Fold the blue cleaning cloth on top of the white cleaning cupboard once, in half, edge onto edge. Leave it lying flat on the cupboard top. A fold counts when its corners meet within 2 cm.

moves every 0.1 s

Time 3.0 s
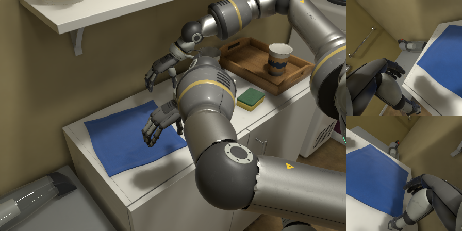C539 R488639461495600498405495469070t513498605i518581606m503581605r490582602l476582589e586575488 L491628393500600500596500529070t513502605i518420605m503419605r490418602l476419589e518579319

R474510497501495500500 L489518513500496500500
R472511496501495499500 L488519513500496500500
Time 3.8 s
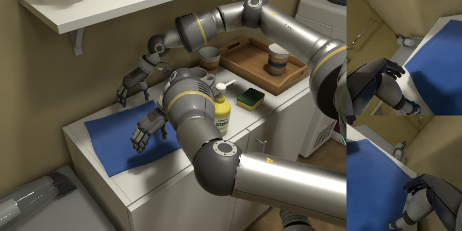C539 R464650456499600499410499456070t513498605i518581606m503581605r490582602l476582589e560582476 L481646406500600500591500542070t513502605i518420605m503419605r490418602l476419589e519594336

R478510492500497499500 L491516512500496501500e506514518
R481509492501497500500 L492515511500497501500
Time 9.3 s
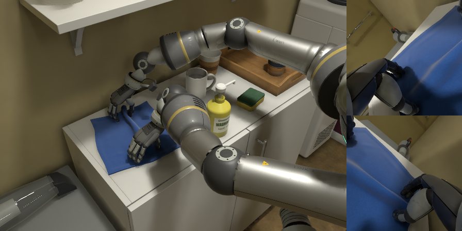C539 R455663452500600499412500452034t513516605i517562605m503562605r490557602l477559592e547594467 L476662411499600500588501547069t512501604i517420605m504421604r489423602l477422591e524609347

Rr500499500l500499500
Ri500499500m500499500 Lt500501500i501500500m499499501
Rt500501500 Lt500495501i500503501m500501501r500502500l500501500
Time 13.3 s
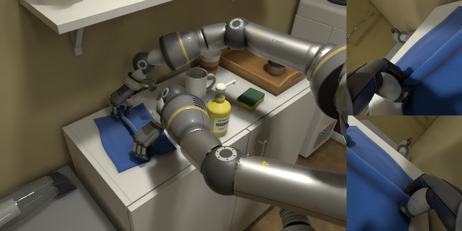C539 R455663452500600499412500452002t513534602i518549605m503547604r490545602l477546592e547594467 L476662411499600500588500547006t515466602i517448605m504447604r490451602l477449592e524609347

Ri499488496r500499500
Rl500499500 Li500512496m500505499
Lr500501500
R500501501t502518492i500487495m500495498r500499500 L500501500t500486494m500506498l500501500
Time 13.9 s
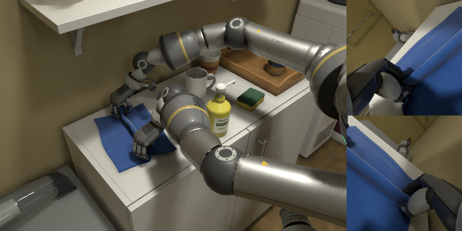C539 R455662452501600499412500452001t513535602i518549605m503547604r490544602l477545592e547594467 L476661411500600500588500547005t515465602i518448605m503448604r490452602l477451592e524609347

R501492500l500499500 L501492500t500485494
R502488501 L502490499r500501500l500501500
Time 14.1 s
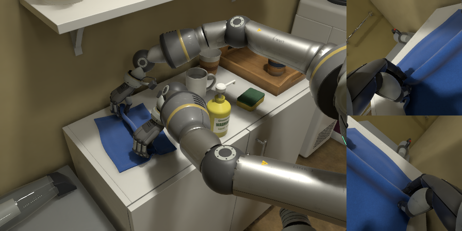C539 R455660452500600499412500452001t513535602i519549605m503547604r490544602l477545592e548593467 L476659411500600500588500547005t515465602i517448605m503448604r489452602l477451592e524608347

R504487502m501495498 L505487500i500514495m501506498r500501500
R507488502 L507486501t500485493r500502500l500501500
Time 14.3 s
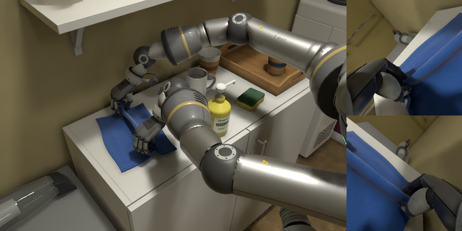C539 R456657453500600500412500452001t513535602i519549605m503547604r490544602l477545592e549591468 L478656411500600500588500547005t515465602i518448606m504448605r489453603l477452592e523607346

R508487501 L508486502
R507490501 L507490502t500484493m500507498l500501500
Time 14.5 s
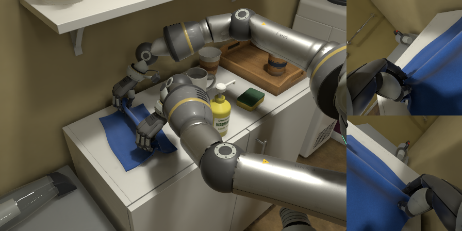C539 R457655453500600500412500452001t513535602i519549605m504547604r490544602l477545592e551588470 L479654412500600500588500547005t516465602i518448606m504448605r489454603l477452592e523605346

R503496500
L500500501
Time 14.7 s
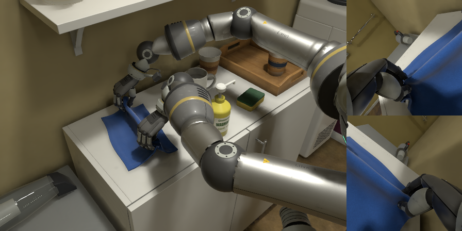C539 R458654453500600500412500452001t513535602i519549605m504547604r490544602l477544592e552587470 L480653412500600500588500547004t516465602i518448606m504449605r489454603l477453592e523605346

Li499515495
hold
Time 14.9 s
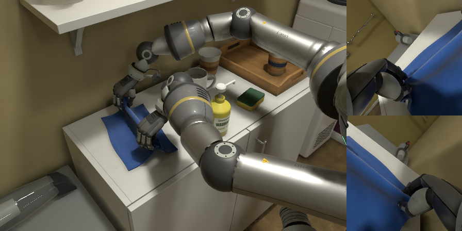C539 R458654453501600500412500452001t513535602i519549605m504547604r490544602l477544592e551587470 L480653412500600500588500547004t516465602i518448606m504449605r489454603l477453592e523605346

Lm500507497r500501499l500501500
R501499500 L501499500t500483492
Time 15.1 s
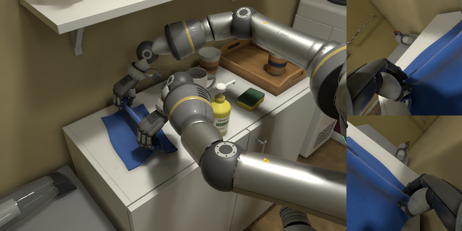C539 R458654453500600500412500452001t513535602i519549605m504547604r490544602l477544592e551587470 L480653412500600500588500547004t516465602i519448606m503449605r489454602l477453592e523605346

R503497501 L503497501r500501500
R506494502 L505494501
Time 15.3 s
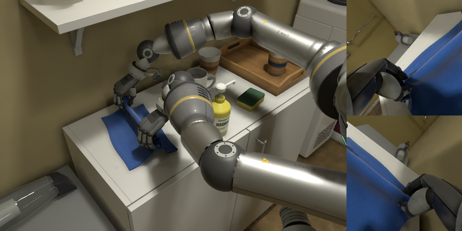C539 R459653453500600500412500453001t513535602i519549605m504547604r490544602l477544592e552587471 L481652412500600500588500547004t516465602i519448606m503449605r489455602l477454592e523605346

R508492501 L507493502500500499500
R508490501501500499500 L508492502
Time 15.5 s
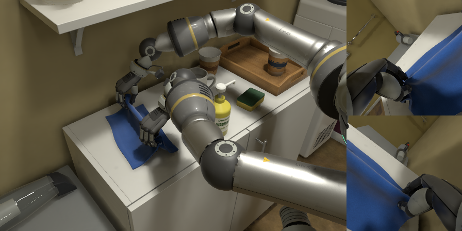C539 R461651453500600500412500452001t513535602i519549605m504547604r490544602l477544592e554585472 L482650413500600500588500547004t516465602i519448606m503449605r489455603l477454592e523604346

R508490502 L509490503
R510489503 L510489503501500499500
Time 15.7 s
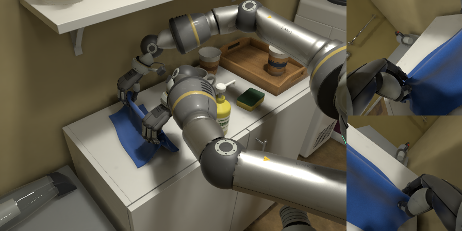C539 R463649454501600501412501453001t513535602i519549605m504547604r490544602l477544592e555583473 L484647413500600500588499547004t516465602i519448606m503449605r489455603l477454592e523603346

R512488503500500499500r500499500 L511489504
R512488503 L511490503
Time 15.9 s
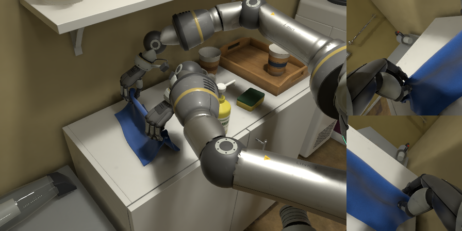C539 R465646455502600501412502453001t513535602i519549605m504547604r490543602l477544592e558581475 L487645414501600501588499547004t516465603i519448606m503449605r489455603l477454592e523602346

R512489503 L512490503500500499500e500489501
R513490504500500499500 L513490503e500484500
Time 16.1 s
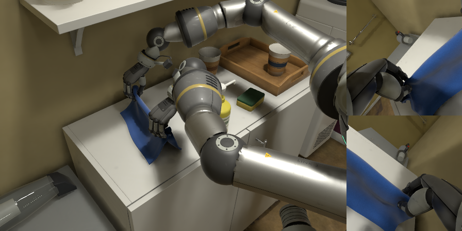C539 R468643455502600501412502453001t513535602i519549605m504547604r490543602l477544592e561580476 L489643415502600501588498547004t516465603i519448606m503449605r489455603l477454592e523600346

R513489504501500499500 L514490503500500499500e500486500
R514490503 L514491503501500498500e500488500
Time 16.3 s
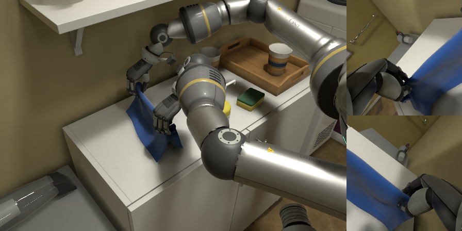C539 R471641456503600501412503453001t513535602i519549605m504547604r490543602l477544592e563578478 L493641415502600501588497547004t516466603i519448606m503449605r489455603l477454592e523597347

R515491503500500498500 L514491503e501486501
R515491505 L514491503e502487502
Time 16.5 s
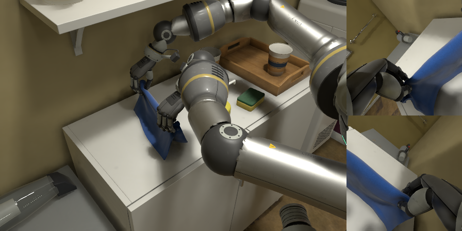C539 R474639457504600501412504453001t513535602i519549605m504547604r490543602l477544592e566577479 L496639416503600502588496547004t516466603i519448606m503449605r489455603l477454592e523594347

R515492505 L514492504e502492502
R513494505501500499500 L513495503500500499500
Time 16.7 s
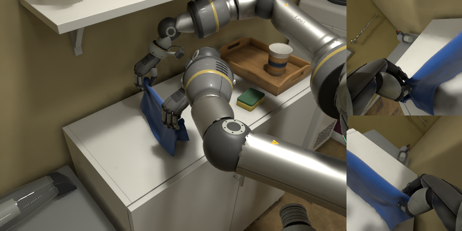C539 R477638458504600501412504453001t513535602i519549605m504547604r490543602l477544592e570576481 L498637417503600502588496547004t516466603i519448606m503449605r489455603l477454592e523592347

R511495504 L511496503
R510495502 L510495503
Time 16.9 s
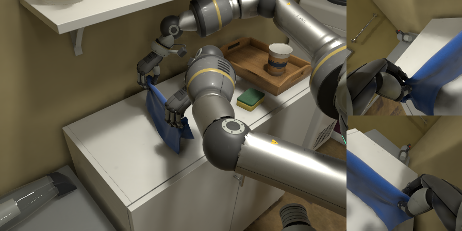C539 R480636459505600502412505453001t513535602i519549605m504547604r490543602l477544592e572576482 L501636418504600502588496547004t516466603i519448606m503449605r489455603l477454592e524592348

R509497502 L509495503e501493502
R506499502 L506497501e501492501
